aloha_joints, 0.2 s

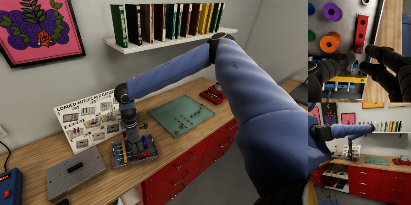R joints 100 34 -117 118 -71 5 -7, 614 -152 78, -12 -3 -99, -99 4 12, 9, tips 0 -17 175, 15 18 178, -15 10 176. Torso joints 783. Base. Camera 138 -42 754, 73 -34 -59, -42 -91 0
[1.753, 0.593, -2.034, 2.052, -1.231, 0.079, -0.115, 0.06, 0.000, -0.017, 0.175, 0.015, 0.018, 0.178, -0.015, 0.010, 0.176, 0.783, 0.000, 0.000, 0.000]

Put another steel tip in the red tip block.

[1.803, 0.648, -2.039, 2.056, -1.250, 0.121, -0.158, 0.12, 0.000, -0.021, 0.176, 0.015, 0.021, 0.178, -0.015, 0.019, 0.177, 0.784, 0.000, 0.000, 0.000]
